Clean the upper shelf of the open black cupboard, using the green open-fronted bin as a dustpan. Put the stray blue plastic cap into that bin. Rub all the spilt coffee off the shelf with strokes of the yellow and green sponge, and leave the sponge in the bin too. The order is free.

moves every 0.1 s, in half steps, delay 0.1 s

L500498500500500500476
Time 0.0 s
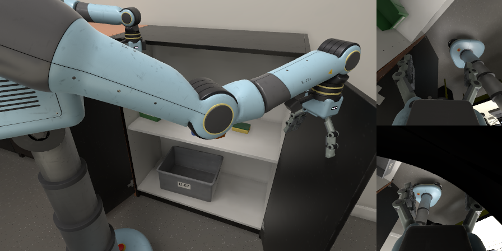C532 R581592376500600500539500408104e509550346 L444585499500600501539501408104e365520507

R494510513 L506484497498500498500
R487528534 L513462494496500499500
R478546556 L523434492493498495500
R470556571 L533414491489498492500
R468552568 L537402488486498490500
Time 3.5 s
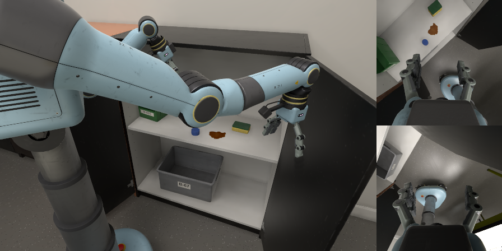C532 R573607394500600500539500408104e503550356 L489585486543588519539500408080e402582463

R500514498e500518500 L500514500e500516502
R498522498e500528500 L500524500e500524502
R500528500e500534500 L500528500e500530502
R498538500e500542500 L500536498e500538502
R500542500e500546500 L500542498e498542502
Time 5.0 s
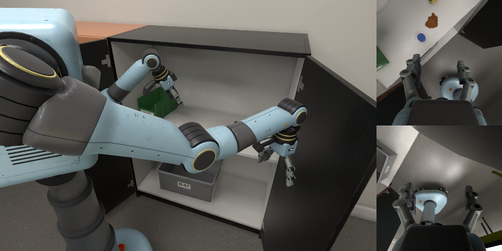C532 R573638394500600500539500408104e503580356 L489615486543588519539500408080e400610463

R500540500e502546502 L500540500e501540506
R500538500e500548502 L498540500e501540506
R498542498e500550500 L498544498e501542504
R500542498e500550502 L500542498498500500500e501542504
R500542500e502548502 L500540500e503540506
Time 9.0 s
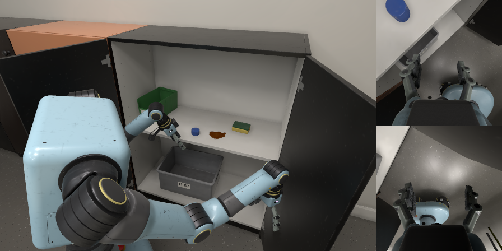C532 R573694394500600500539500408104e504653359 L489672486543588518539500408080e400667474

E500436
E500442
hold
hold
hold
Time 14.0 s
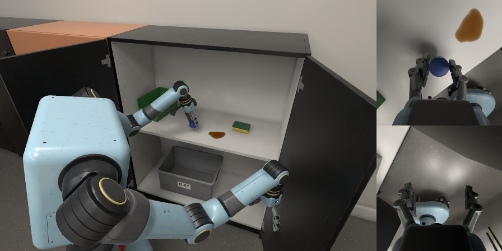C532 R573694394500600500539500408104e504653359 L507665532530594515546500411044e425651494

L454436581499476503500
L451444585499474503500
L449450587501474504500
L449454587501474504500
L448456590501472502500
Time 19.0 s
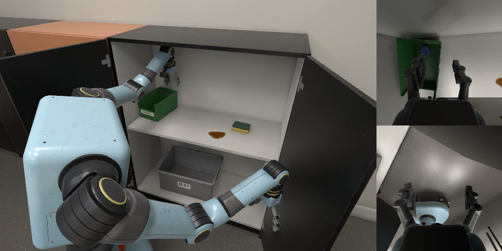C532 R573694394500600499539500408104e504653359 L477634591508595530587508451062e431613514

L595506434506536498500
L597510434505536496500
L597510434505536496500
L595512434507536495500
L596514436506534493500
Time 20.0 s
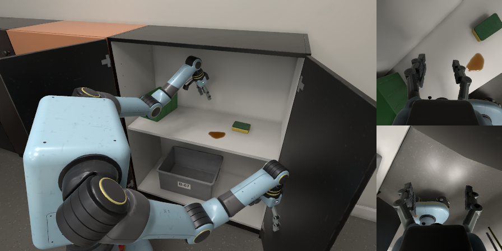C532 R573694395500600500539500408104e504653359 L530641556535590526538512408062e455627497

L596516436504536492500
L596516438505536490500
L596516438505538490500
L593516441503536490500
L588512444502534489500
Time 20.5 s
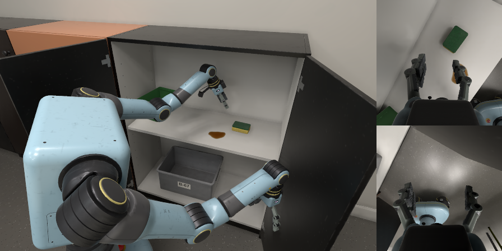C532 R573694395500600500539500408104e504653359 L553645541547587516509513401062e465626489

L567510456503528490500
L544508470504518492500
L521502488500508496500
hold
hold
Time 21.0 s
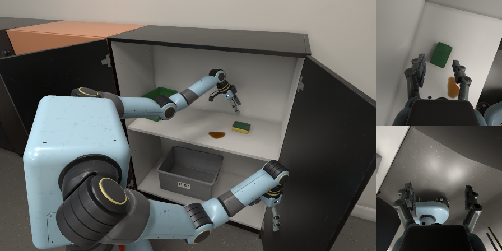C532 R573694394500600500539500408104e504653359 L566648532554584508492514401062e472620484

L498498501
hold
hold
hold
hold
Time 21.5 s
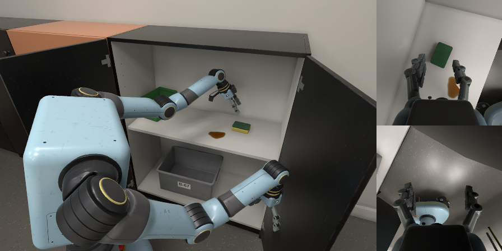C532 R573694394500600500539500408104e504653359 L566648532554584508492514401062e472620484

hold
R500506500 L498504501
R497522499e500522500 L498522501e501526502
R497540499e498544501 L500542500e503550503
R497554499e499556503 L499558498e503566503
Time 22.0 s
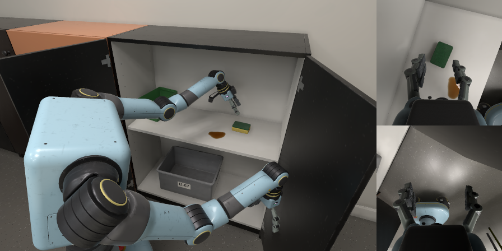C532 R573697394500600500539500408104e504654359 L566651532554584508492514401062e472622484

R500548500500500500500e501552502 L500550500500500500500e501562504
R500540500e503550503 L497538499e504556505
R502532499e504550505 L500530500e505554507
R502520499e505548507 L500518500e505550509
R503504501 L499502498
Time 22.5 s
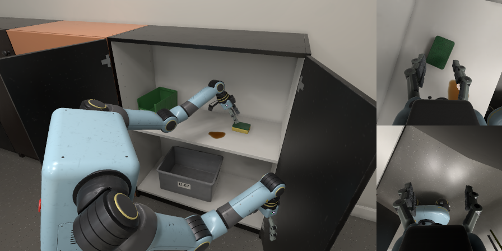C532 R573709394500600499539500408104e504668360 L566663533554584508492514401062e472638486

R501494502 L499492498
hold
R497504499500500500500 L498504501500500500500
hold
L502504499502502499534
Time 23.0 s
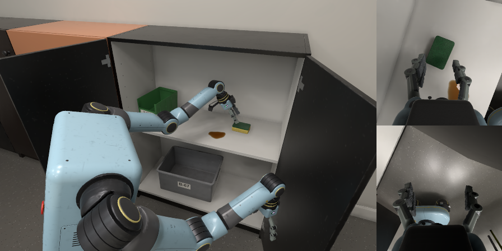C532 R573709395500600500539500408104e504672360 L566663533554584508492514401062e473642486

R499498498 L512516498
L520530497500500500500
L525536497
L525536499
L526534501
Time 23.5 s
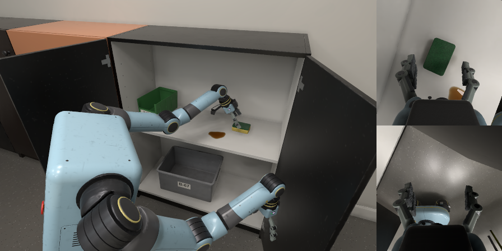C532 R573709394500600500539500408104e504672360 L571669532554584508491515401096e475640485

L524530502
L522528502
L516522503
L509512501
hold
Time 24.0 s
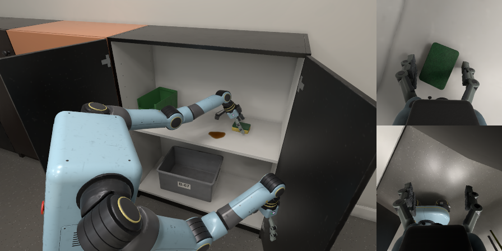C532 R573709394500600500539500408104e504672360 L576677533554584508491515401096e479633484

hold
L498498501500500500460
L498498501500500500460
L500498500500500500460
L499498498500500500461
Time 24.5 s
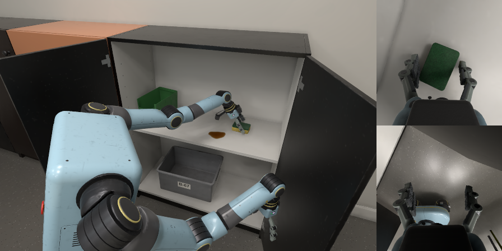C532 R573709394500600500539500408104e504672360 L576677533554584508491515401079e479633484

hold
hold
hold
hold
hold
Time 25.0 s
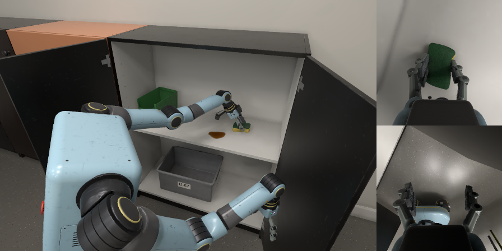C532 R573709394500600500539500408104e504672360 L576676533554584508491515401048e479633484

L497492497500496500500
L492478495500490500500
L486474490500480500500
L481476484500470500500
L477486479499464503500
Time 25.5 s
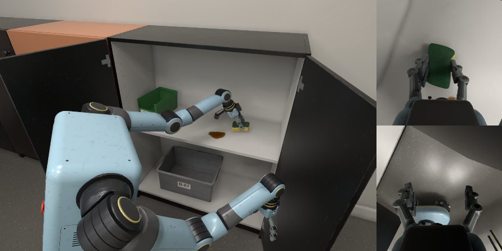C532 R573709394500600500539500408104e504672360 L573672531553584515505515401048e477641481

L474490478499464503500
L473494480500462500500
L473496478500462500500
L474498478500462500500
L474498478500462500500
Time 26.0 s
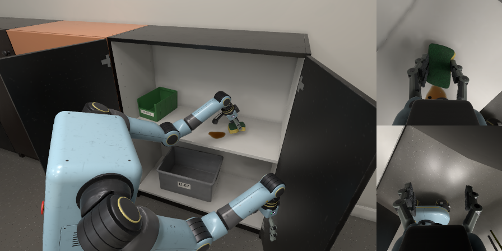C532 R573709394500600500539500408104e504672360 L566671525544584532538515409048e475652473

L473500478501462502500
L470500477499462503500
L470498477500462500500
L472500476500462500500
L472500476500462500500
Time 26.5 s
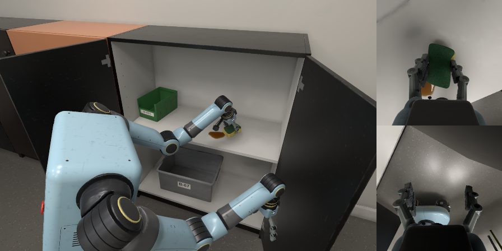C532 R573709394500600500539500408104e504672360 L559671520532584544564515424048e475657466

L470500477500462500500
L469502475500462500500
L470500477500462500500
L475500479500468500500
L481498484502474499500
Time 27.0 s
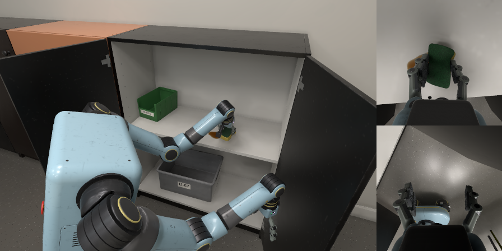C532 R573709394500600500539500408104e504672360 L551672513515584552587514452048e477660457

L489498489503484501500
L496498495501494502500
hold
hold
L498512501
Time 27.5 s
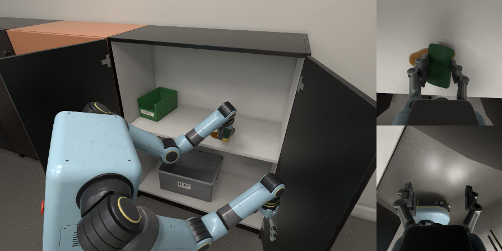C532 R573709394500600500539500408104e504672360 L550672512511583554590515458048e477660455

L498526501
L500532500
L496524501
L475516514
L449512530
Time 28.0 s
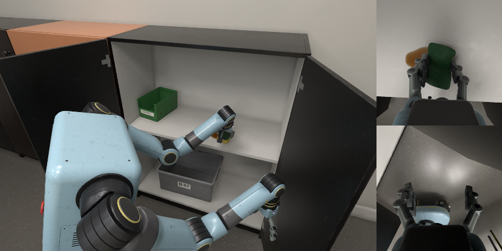C532 R573709394500600500539500408104e504672360 L548677513512583554590515458048e475663455

L424508543
L412506550
L416506549
L436506541
L493506526
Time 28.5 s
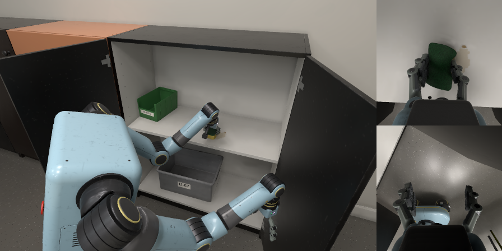C532 R573709394500600500539500408104e504672360 L531678523512583554590514458048e463671464

L551506511
L584504485
L593504463
R500500500 L584502456
L562502462
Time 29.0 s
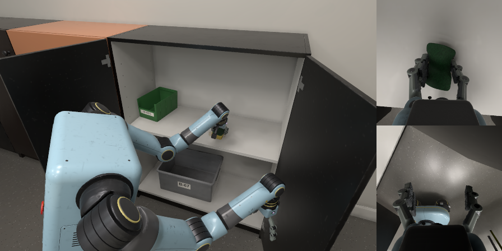C532 R573709394500600500539500408104e504672360 L546678521510583554590516459048e471664463

L510504481
L456504504
L421506528
L409506543
R500498500 L417506546
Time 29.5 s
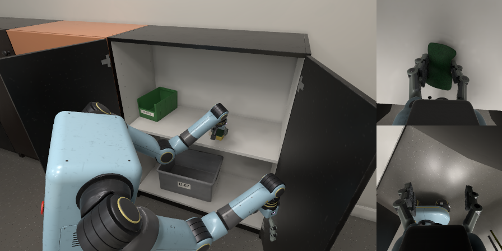C532 R573709394500600500539500408104e504672360 L538678522512583554590514458048e467668463

L432502541
L454486532500498500500
L474472527
L486464525501496497500
L489468521503494497500
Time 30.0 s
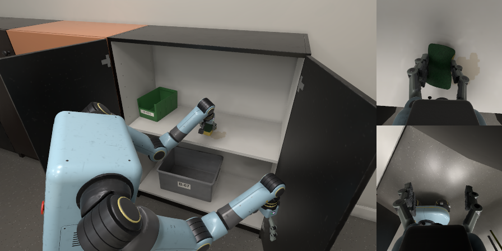C532 R573709394500600500539500408104e504672360 L528674530512583554590514459048e460670471

L492484514
hold
R498500501 L498498501
hold
L499498498
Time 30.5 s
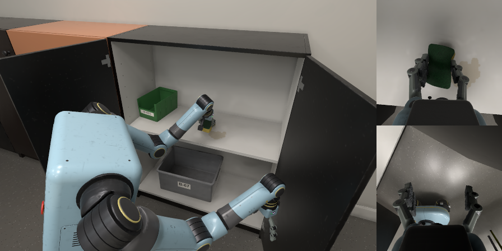C532 R573709394500600500539500408104e504672360 L526671533512582555591513461048e459668474

L498498501499500498500
L490488519500496496500
R500498500 L477474541502492493500
L463460561502486489500
L453450575503482486500
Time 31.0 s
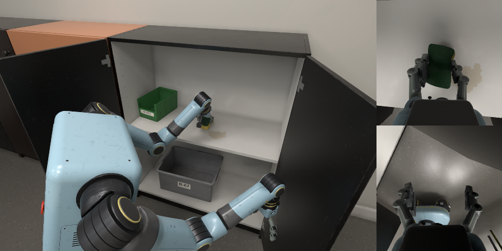C532 R573709395500600500539500408104e504672360 L522666540513581557594509467048e456666481

L448448584501480485500
L444448583499478485500
L441448582500476487500
L441450582498476488500
L440452580496474489500
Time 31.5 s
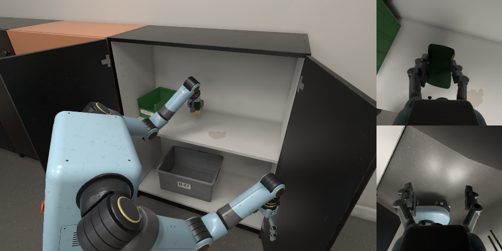C532 R573709394500600500539500408104e504672360 L508653562511580559599496487048e445655499

L438452579495474487500
L434454576493472488500
L430458575491468488500
L430462571489466489500
L431466566488466490500
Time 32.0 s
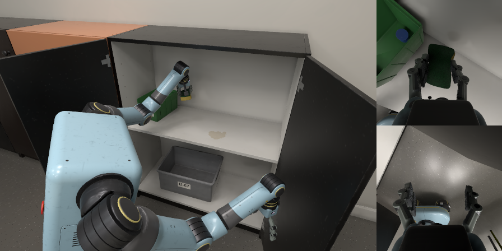C532 R573709395500600500539500408104e504672360 L490642583504584554598485515048e438640511

L434472559486466492500
L435476550486466492500
L439484542485468493500
L442490534485468493500
L448496526485466493500
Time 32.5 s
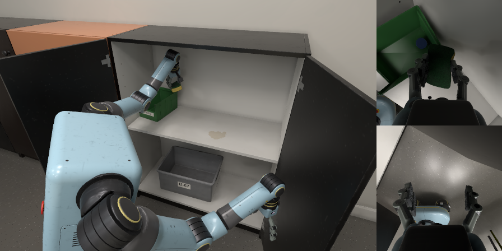C532 R573709395500600500539500408104e504672360 L474637596496591541587483546048e437626516

L448500522485466495500
L452506516485466495500
L457512510485466495500
L458518503485466495500
L459524498483466496500
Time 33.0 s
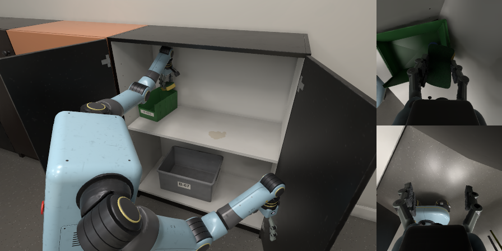C532 R573709395500600500539500408104e504672360 L462639600491596527569487571048e438617518

L463532493483466494500
L467540487485466495500
L469556480485466495500
L472570476485466495500
L478586476488470496500
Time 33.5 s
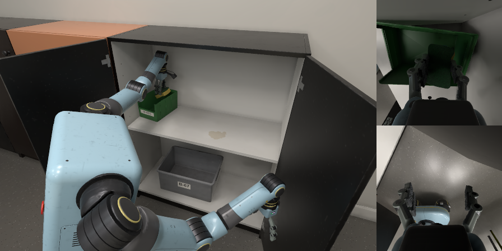C532 R573709394500600500539500408104e504672360 L453651597491599509543496590048e434615519

L483594477492478496500
L489582483495486498500
L495558491
L500530496
L499510498
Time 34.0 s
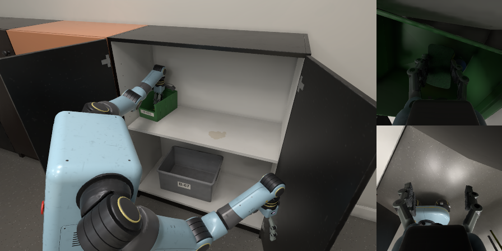C532 R573709394500600500539500408104e504672360 L450671593491600503529500596048e426628518

hold
hold
L500500500500500500523
hold
hold
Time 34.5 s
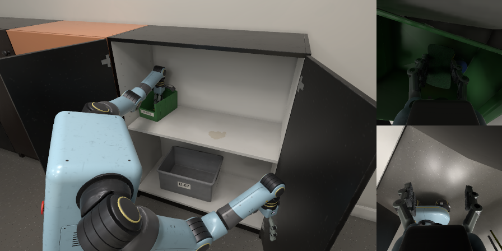C532 R573709394500600500539500408104e504672360 L450672593492600503529500596048e425628518

hold
hold
hold
hold
hold
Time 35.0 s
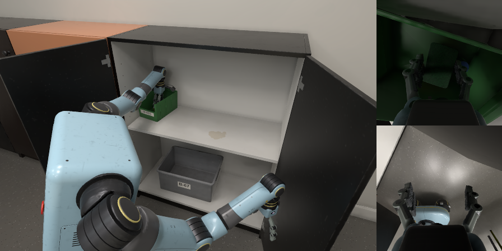C532 R573709395500600500539500408104e504672360 L450672593492600503529500596071e425628518

L499496498
L500472500
L501444504
L505418513503504501500
L509408518508508504500
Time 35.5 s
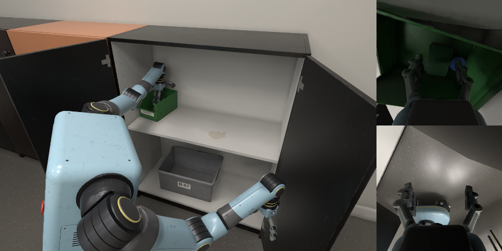C532 R573709395500600500539500408104e504672360 L450662594492600503530499595071e428622519

L516416520511512507500
L519434516513516512500
L527454509511522519500
L531466503512524526500
L536474499512524527500
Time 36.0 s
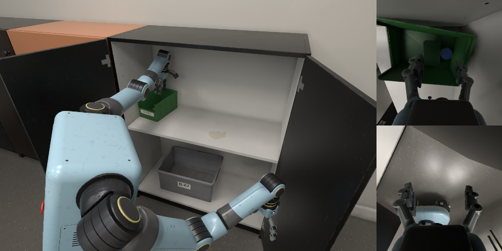C532 R573709395500600500539500408104e504672360 L455646597483598514544495590071e437613518

L536480499510524526500
L529482498507520523500
L522484496505514519500
L512492498504508511500
hold
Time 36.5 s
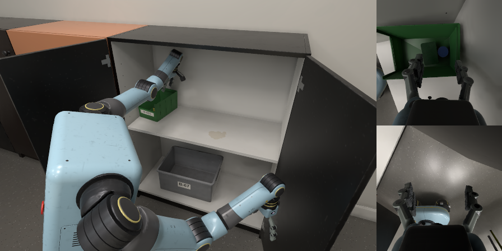C532 R573709395500600500539500408104e504672360 L463642597466591525559500580071e447612515

hold
hold
L500498500
hold
hold
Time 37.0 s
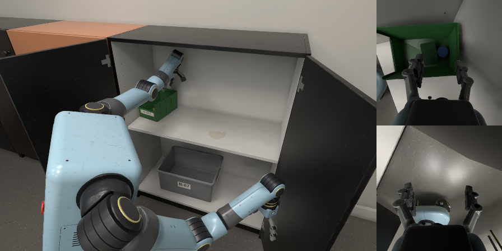C532 R573709394500600500539500408104e504672360 L463642597466591525560500580071e448612514

hold
hold
hold
hold
hold
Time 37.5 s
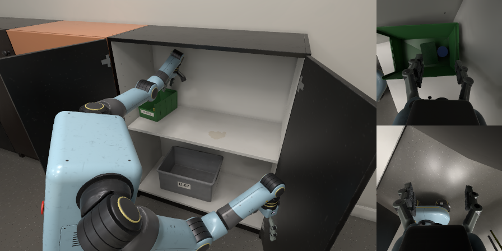C532 R573709394500600500539500408104e504672360 L463642597466591525560500580071e448612514

hold
hold
hold
hold
hold
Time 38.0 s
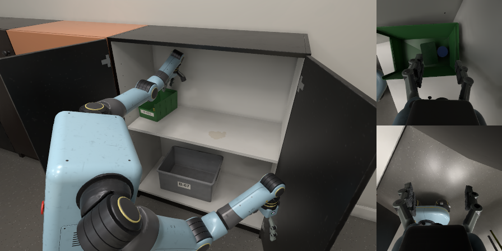C532 R573709394500600500539500408104e504672360 L463642597466591525560500580071e448612514

done
